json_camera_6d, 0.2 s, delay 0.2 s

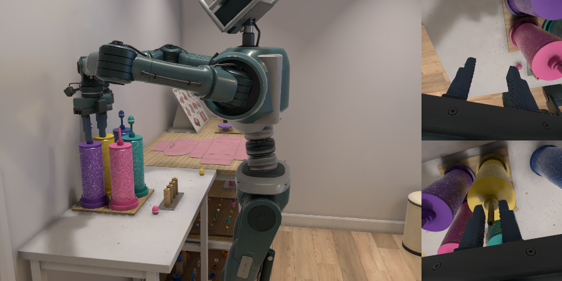R -393 -57 1472, 0 97 24, 18 -24 95, 20. L -355 -16 1254, 1 97 25, 56 -21 80, 43. Base. Camera 587, 0 -97 -25
{"right": {"position": [-0.393, -0.057, 1.472], "rotation": [-0.983, -0.043, 0.180, 0.185, -0.239, 0.953], "gripper": 0.020}, "left": {"position": [-0.355, -0.016, 1.254], "rotation": [-0.826, -0.136, 0.547, 0.563, -0.211, 0.799], "gripper": 0.043}, "base": [0.000, 0.000, 0.000]}

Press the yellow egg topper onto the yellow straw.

{"right": {"position": [-0.379, -0.113, 1.466], "rotation": [-0.940, -0.106, 0.325, 0.341, -0.226, 0.912], "gripper": 0.043}, "left": {"position": [-0.354, -0.016, 1.254], "rotation": [-0.827, -0.134, 0.546, 0.562, -0.212, 0.799], "gripper": 0.043}, "base": [0.000, 0.000, 0.000]}
